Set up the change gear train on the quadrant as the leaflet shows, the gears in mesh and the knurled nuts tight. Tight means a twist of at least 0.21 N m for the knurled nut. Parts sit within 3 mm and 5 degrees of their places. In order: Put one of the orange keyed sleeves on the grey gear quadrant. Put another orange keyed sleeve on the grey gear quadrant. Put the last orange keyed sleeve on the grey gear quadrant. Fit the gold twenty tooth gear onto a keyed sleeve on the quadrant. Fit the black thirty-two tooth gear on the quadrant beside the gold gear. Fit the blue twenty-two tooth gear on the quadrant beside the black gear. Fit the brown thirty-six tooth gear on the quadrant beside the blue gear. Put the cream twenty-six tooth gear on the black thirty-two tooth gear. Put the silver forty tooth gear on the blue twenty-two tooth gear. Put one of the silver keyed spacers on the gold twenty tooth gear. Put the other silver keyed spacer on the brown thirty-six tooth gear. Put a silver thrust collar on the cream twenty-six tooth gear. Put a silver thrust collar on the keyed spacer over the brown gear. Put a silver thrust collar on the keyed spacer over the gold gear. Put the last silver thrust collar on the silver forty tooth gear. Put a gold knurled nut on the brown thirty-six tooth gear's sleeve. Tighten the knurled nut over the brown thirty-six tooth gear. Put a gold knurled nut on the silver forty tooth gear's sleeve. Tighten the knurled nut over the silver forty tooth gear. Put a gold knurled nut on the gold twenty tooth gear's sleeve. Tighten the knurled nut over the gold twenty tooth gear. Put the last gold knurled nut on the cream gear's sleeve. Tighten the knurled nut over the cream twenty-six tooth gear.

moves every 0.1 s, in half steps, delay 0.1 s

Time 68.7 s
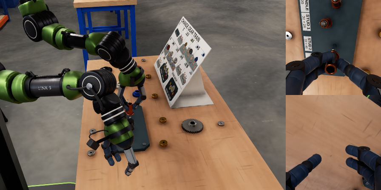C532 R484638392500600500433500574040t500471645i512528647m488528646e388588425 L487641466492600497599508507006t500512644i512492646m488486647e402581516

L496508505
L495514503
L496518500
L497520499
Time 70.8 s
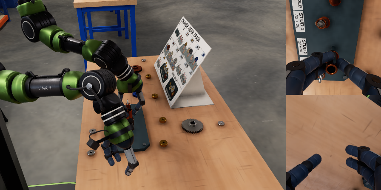C532 R484638392500600500433500574040t500471645i512528647m488528646e388588425 L487647466498600496600502507006t500512645i512493646m488487646e400582517

hold
hold
hold
hold
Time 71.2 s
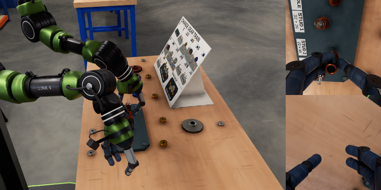C532 R484638392500600500433500574040t500471645i512528647m488528646e388588425 L487648466498600496600502507006t500512645i512492646m488487646e400582517

L498506501
L498512501
L498520501
L496524502
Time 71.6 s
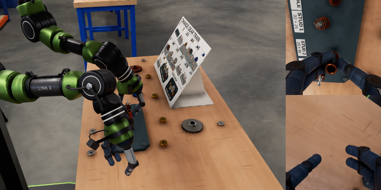C532 R484638392500600500433500574040t500471645i512528647m488528646e388588425 L487649466498600496600503507006t500512645i512492646m488487646e400582517

L496528502
L495530503
L496528505
L497524504
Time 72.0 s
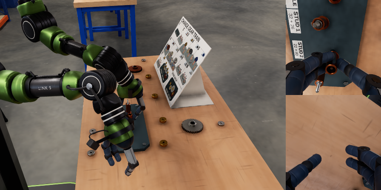C532 R484638392500600500433500574040t500471645i512528647m488528646e388588425 L487653466498600496600502507005t500512645i512493646m488487646e401582517

L497520504
L499518503
L499514503
hold
